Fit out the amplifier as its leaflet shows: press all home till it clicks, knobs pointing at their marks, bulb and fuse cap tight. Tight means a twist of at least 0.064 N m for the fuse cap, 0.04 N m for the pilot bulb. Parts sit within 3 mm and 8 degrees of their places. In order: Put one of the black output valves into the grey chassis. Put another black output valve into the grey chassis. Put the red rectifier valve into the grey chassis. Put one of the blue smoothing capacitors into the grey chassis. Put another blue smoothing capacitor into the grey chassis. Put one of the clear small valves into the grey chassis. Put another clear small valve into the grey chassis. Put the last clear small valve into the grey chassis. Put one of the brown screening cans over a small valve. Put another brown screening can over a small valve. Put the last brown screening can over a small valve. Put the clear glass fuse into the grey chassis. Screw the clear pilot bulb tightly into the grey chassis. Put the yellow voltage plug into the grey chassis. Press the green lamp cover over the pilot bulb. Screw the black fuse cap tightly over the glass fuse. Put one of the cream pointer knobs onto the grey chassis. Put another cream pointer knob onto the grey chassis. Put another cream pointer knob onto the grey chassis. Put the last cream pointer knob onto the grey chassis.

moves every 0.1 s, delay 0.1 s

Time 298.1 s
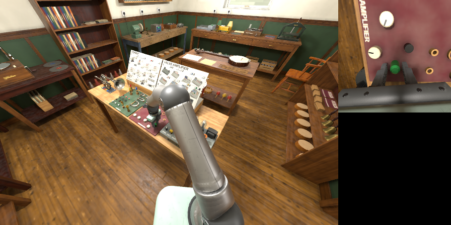C546 R475674384501600501552499585034e506558320 E505546

R501500500500500500492
R500500500
R500500500500500500492
hold
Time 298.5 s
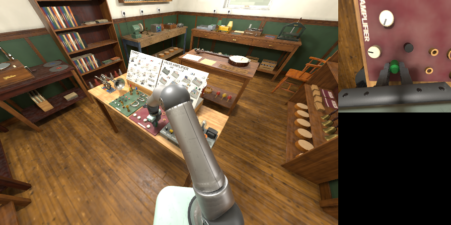C546 R475674384501600501552499586021e506558320 E505546

hold
R500498500
R501494500
R502487499
R504481497500499500500
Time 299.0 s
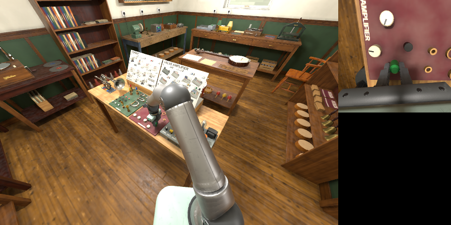C546 R476672384501600501552499586021e507557320 E505546

R507475493501497500500
R512471489501496499500
R518470485500495499500
R522473482500494500500
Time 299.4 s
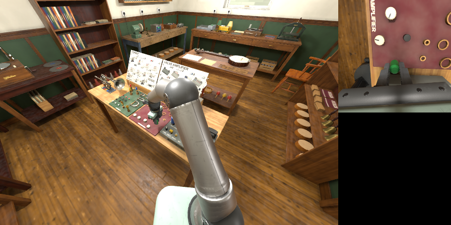C546 R480661380501600502548498588021e510550314 E505546

R527479479500493500500
R530485477499493499500
R531490477499492500500
R531494475500492500500
